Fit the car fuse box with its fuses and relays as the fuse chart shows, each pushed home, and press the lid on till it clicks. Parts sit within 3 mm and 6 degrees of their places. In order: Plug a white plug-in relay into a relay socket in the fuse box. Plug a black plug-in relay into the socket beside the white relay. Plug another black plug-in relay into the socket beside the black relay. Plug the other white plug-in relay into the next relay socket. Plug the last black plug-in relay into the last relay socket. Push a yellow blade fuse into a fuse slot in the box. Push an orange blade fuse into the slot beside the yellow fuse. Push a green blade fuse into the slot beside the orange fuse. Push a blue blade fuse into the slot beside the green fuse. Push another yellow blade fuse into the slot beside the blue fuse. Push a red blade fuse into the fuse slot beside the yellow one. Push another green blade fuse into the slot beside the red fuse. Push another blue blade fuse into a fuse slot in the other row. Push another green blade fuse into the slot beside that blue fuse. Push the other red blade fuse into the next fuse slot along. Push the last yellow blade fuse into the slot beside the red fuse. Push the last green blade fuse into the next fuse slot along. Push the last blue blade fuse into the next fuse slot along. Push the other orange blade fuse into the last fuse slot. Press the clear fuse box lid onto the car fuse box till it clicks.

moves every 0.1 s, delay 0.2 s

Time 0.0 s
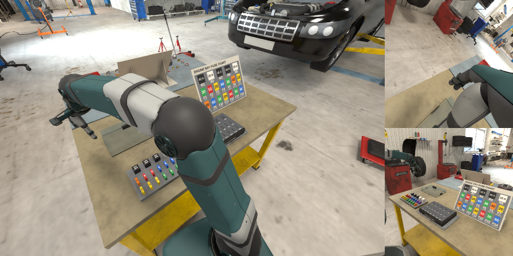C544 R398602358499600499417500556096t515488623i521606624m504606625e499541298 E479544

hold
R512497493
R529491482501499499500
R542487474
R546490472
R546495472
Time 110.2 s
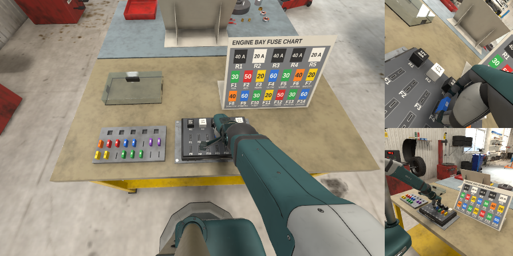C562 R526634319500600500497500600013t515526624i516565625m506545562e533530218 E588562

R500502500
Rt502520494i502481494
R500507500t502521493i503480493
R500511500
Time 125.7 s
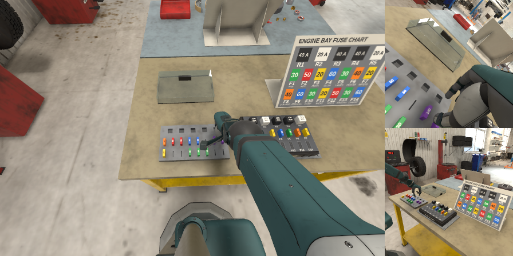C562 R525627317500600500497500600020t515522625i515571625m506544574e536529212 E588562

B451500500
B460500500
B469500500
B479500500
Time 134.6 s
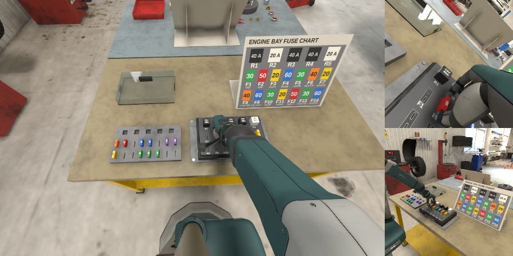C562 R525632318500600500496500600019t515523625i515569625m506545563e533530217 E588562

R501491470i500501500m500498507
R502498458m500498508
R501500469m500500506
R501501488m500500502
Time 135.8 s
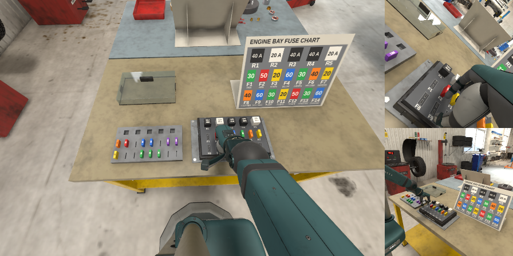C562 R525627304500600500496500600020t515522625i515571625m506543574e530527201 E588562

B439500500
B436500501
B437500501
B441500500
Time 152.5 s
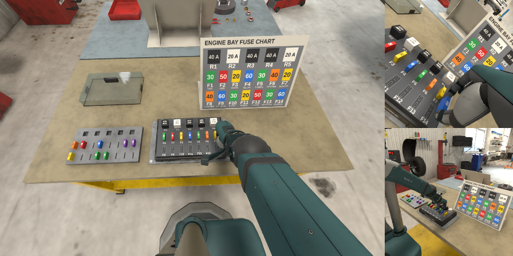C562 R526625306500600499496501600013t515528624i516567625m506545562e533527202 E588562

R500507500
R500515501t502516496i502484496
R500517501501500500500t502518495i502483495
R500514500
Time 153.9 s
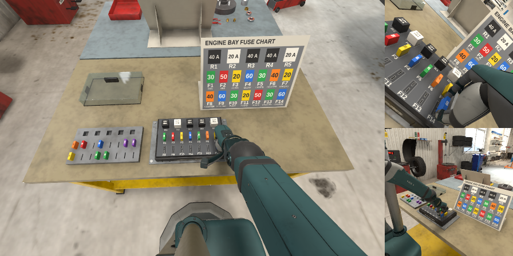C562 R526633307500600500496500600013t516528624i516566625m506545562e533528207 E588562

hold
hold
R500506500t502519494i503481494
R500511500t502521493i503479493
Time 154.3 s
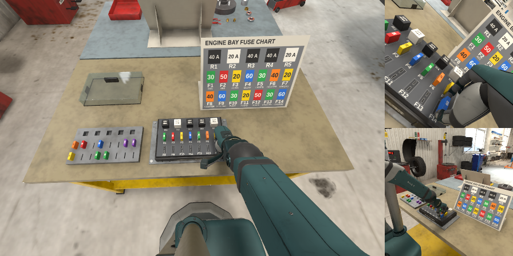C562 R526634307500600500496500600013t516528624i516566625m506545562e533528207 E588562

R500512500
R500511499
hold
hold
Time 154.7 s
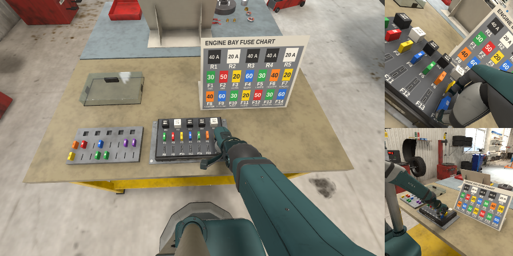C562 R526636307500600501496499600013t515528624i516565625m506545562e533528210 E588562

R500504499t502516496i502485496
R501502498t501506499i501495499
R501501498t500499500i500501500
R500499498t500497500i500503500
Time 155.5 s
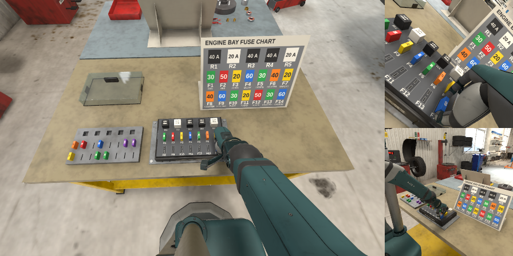C562 R526632306500600501496499600018t515524624i515570625m506545562e533527205 E588562

R499491496t500499500i500501500m500498507
Rm500499508
Rm500499507
Rm500500505
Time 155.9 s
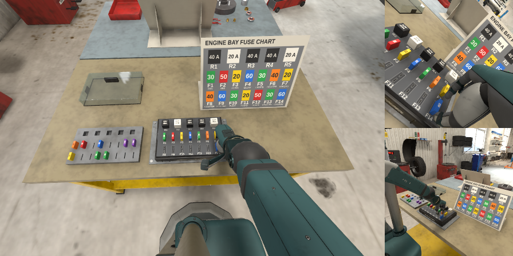C562 R526627304500600500496500600018t515523624i515570625m506543568e533527201 E588562

R500500499m500500502
Rm500500502 B495500500
Rm500500502 B487500500
B477500500
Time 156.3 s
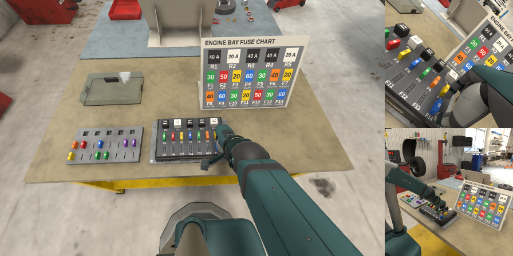C562 R525627304500600500496500600019t515523624i515571625m506543572e533527201 E588562

B468500500
B459500500
B451500501
B445500501
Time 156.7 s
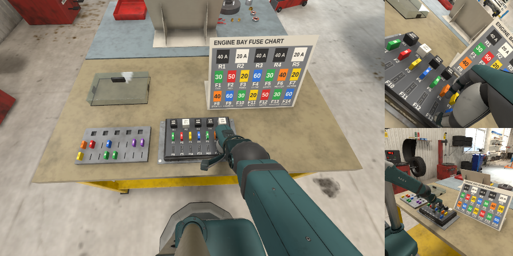C562 R525627304500600500496500600019t515523624i516571625m506543574e535527201 E588562

B439500500
B434500500
B431500500
B429500501
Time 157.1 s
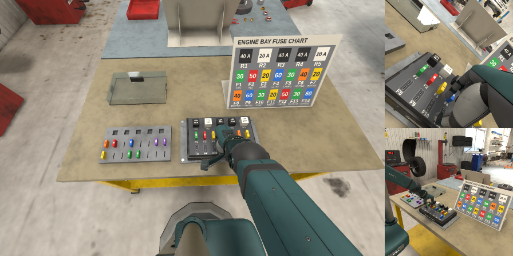C562 R525627304500600500496500600019t515523624i516571625m506543574e537527201 E588562

B429500501
B430500501
B432500500
B436500500
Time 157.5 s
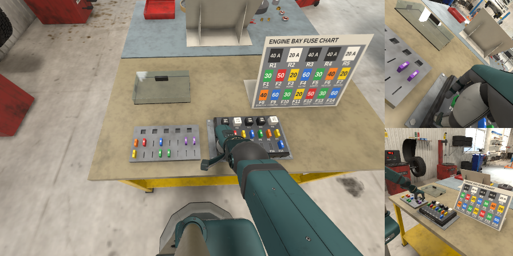C562 R526627304500600500496500600019t515523624i516571625m506543574e537527201 E588562

B441500500
B447500500
B454500500
B462500501
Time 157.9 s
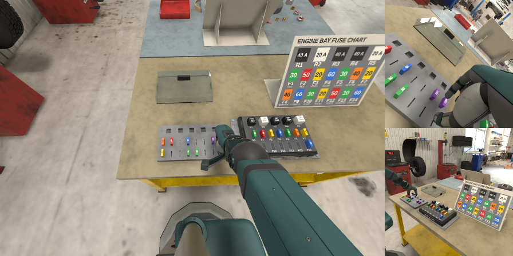C562 R526627304500600500496500600019t515523624i516571625m506543574e536527201 E588562

B471500501
B480500500
B489500500
hold
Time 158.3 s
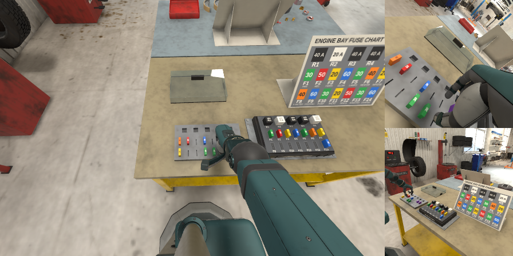C562 R526627304500600500496500600019t515523624i516571625m506543574e534527201 E588562

hold
R501503500
R501517500
R501532501
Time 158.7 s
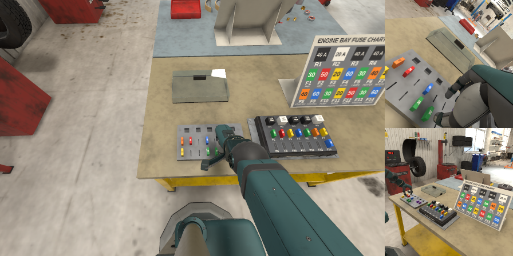C562 R526628304500600500496500600019t515523624i516571625m506543574e533527201 E588562

R501533501
R501526500
R500517499
R500511500
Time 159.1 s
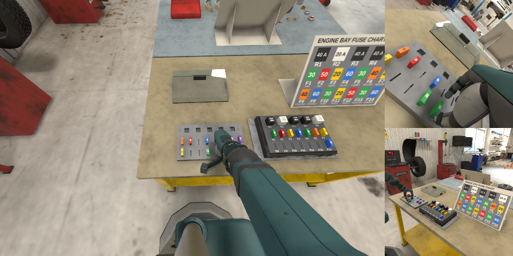C562 R526640304500600500496500600019t515523624i516571625m506543574e533528210 E588562

hold
R500501499
hold
hold
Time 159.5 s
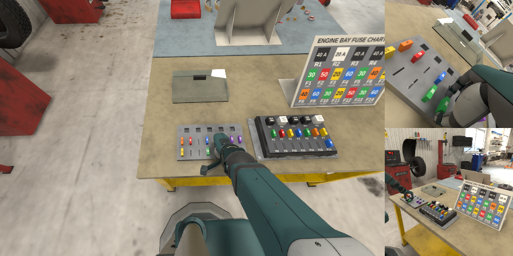C562 R526643304500600500496500600019t515523624i516571625m506543574e533529213 E588562

hold
R500500500
hold
R499500500
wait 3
Rt500511500i500489500
R500500500
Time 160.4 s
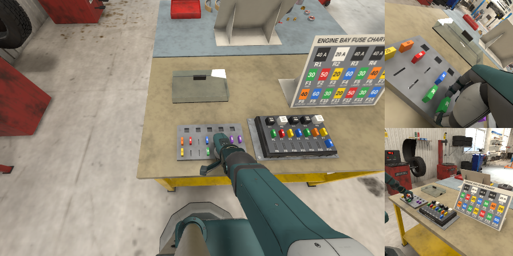C562 R526643304500600500496500600018t515523624i516571625m506543574e533529213 E588562

Rt500511500i501489500
Rt500502498i500496498
Rt500507497i501492497m500500498
Rt501511496i502489496m500500497
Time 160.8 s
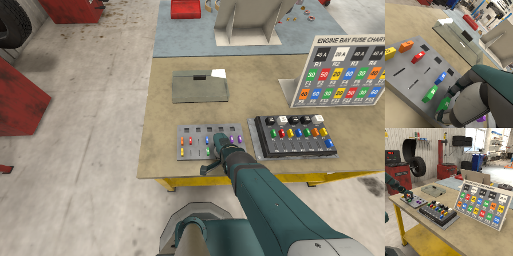C562 R526643304500600500496500600013t515527625i515567627m506543574e533529213 E588562

R500497500m500500497
R500490500t501512497i501489497m500500497
R500478500m500500497
R500464501m500500497
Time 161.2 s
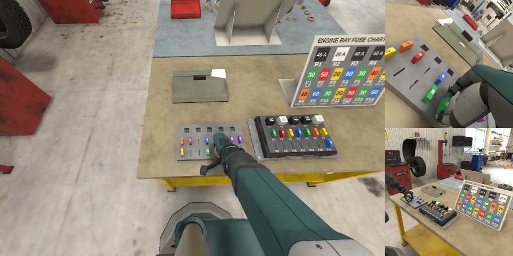C562 R526641304500600500496500600013t515527624i516566625m506543571e533528211 E588562

R501459502
R501467504i502489497m500500497
R500481504499500500500
R500492503m500500497
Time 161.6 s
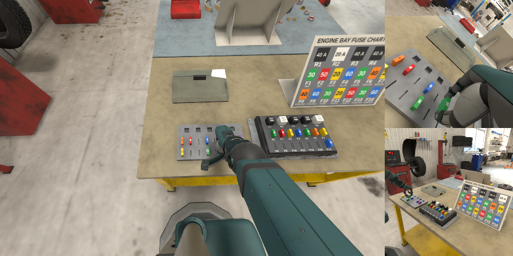C562 R526627305500600501496499600013t515527624i515566625m507543568e533527202 E588562

hold
Rm500501498
hold
B502500500
Rm500501499 B508500500
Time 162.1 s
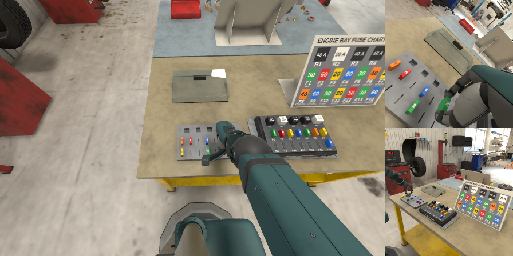C562 R526625306500600500496500600013t515527624i515566625m507544564e533527201 E588562

B518500500
B529500500
B539500500
B547500500
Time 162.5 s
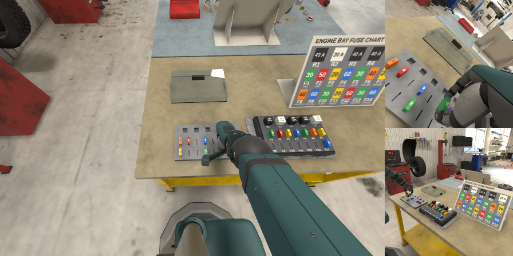C562 R526625306500600500496500600013t515527624i515566625m507545563e535527202 E588562

B554500500
B560500500
B565500500
B568500500
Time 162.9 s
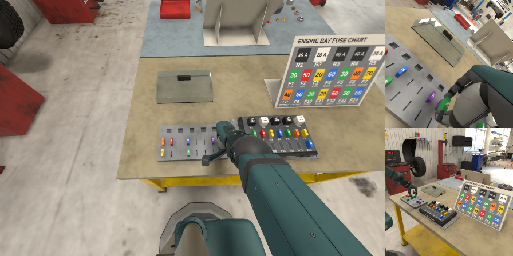C562 R526625306500600500496500600013t515527624i515566625m507545563e537527202 E588562

B570500500
B570500500
B569500500
B566500500
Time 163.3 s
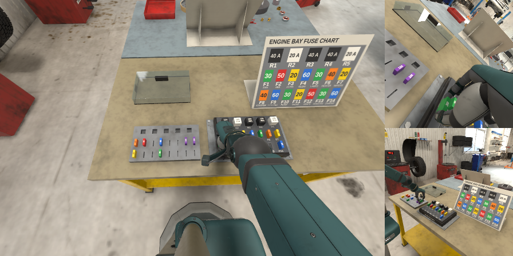C562 R526625306500600500496500600013t515527624i515566625m507545563e537527202 E588562

B562500500
B556500500
B549500500
B540500500
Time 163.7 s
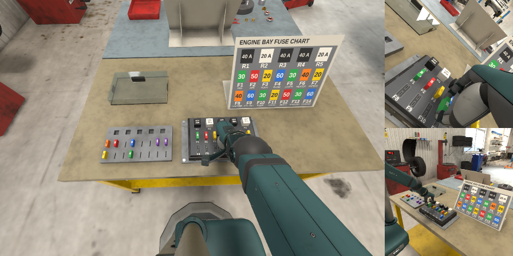C562 R526625306500600500496500600013t515527624i515566625m507545563e533527201 E588562

B531500500
B522500500
B512500500
hold
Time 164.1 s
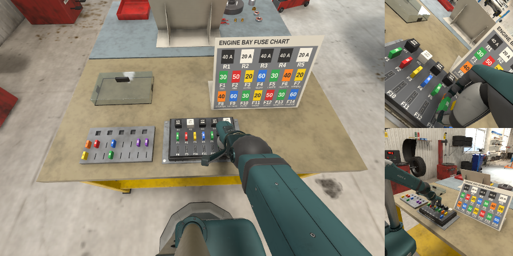C562 R526625306500600500496500600013t515527624i515566625m507545563e533527201 E588562

hold
hold
hold
hold
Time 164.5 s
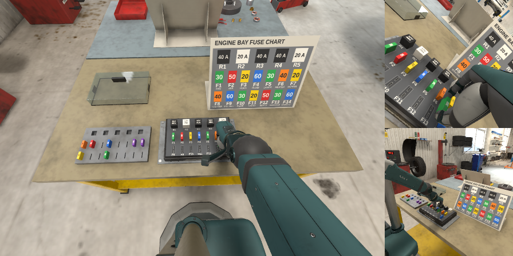C562 R526625306500600500496500600013t515527624i515566625m507545563e533527201 E588562

hold
R500508500t502516496i502484495
R500516501t502518495i502483495
R500517501
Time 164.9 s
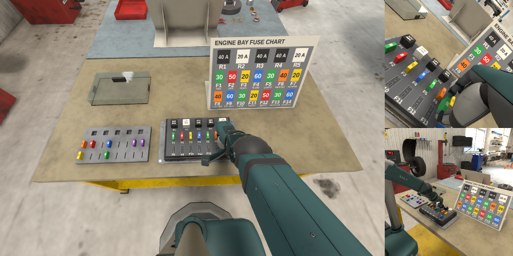C562 R526627306500600500496500600013t515527624i515566625m507545563e533527202 E588562

R500514500
R500508499
hold
R500500500
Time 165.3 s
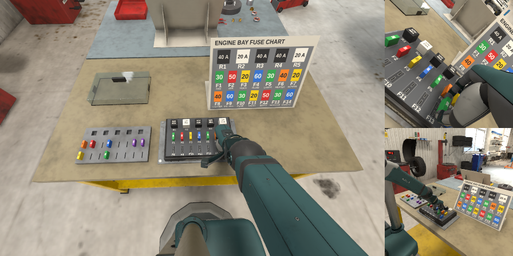C562 R526632306500600500496500600013t515527624i515566625m507545563e533528206 E588562

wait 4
R501500500
hold
hold
hold
R499500500
R499501500
R499504500
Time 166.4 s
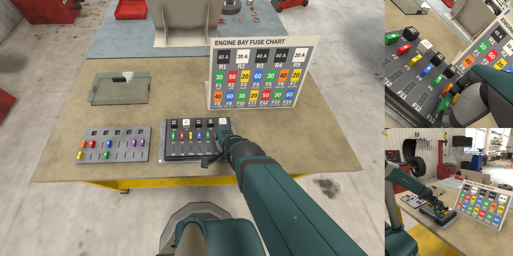C562 R526632306500600500496500600013t515527624i515566625m507545563e533528206 E588562

R500507500
hold
hold
R500502500
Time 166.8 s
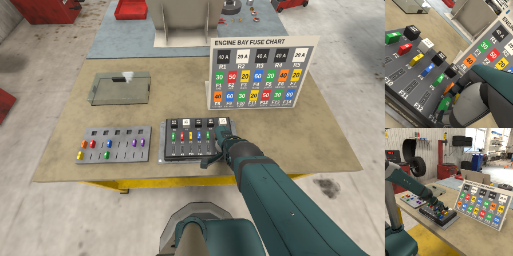C562 R526634307500600500496500600013t515527624i515566625m507545563e533528208 E588562

hold
Rt501519495i503481494
R500506500t502521494i504480493
R500511500i504479493
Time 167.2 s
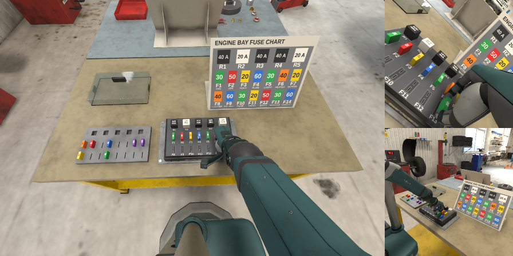C562 R526634307500600500496500600013t515527624i515566625m507545563e533528208 E588562

R501511500
R501510500i502480493
hold
hold
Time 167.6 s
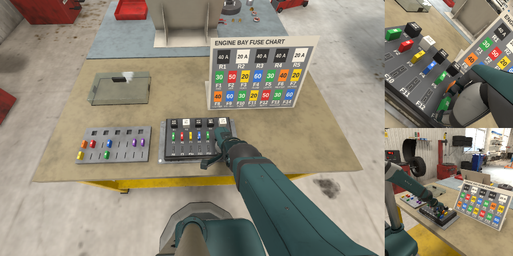C562 R526636307500600500497500600013t516527624i515565625m507545563e533528210 E588562

hold
R500504499t501511497i502490497
R500503498t500501500i500500501
R501501498500501500500t500498500i500502500
R501498498t500495500i500503500
R500489499i500502499
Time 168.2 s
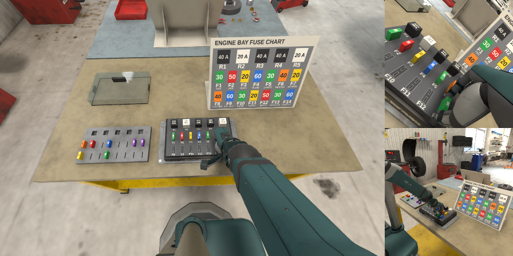C562 R526636306500600500497500600015t515526624i515567626m507545563e533528209 E588562

R500480501t500497500
R500478505500500500500
R500483511i500501500m500499503
R499491523m500499506
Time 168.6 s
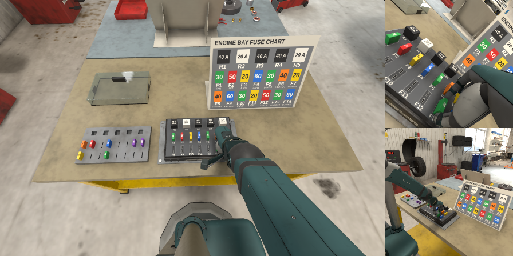C562 R526630306500600500497500600020t515522624i515569625m507545563e533527205 E588562

R498498529m500498507
R498502521m500499507
R499501508i500501500m500500505
Rt500501500m500500502
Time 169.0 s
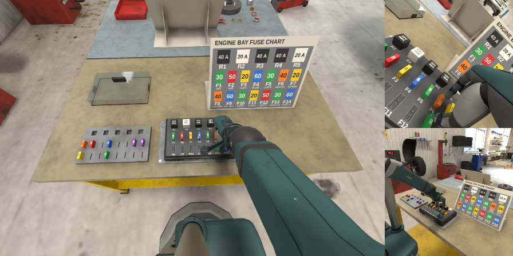C562 R526627316500600500497500600020t515522624i515570625m507543569e533529212 E588562

Rm499501502
hold
B496500500
Rm500500501 B488500500
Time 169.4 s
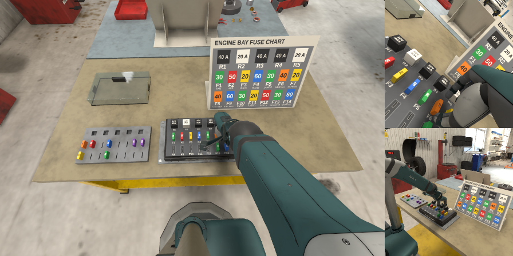C562 R525628316500600500497500600020t515523624i515571625m506543573e533529213 E588562

B479500500
B471500500
B463500500
B456500500
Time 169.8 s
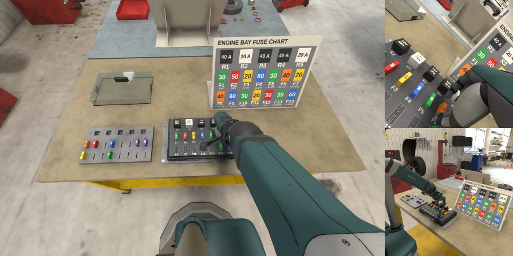C562 R525628316500600500497500600020t515523624i515572625m506543574e531529213 E588562

B449500500
B443500500
B438500500
B434500501
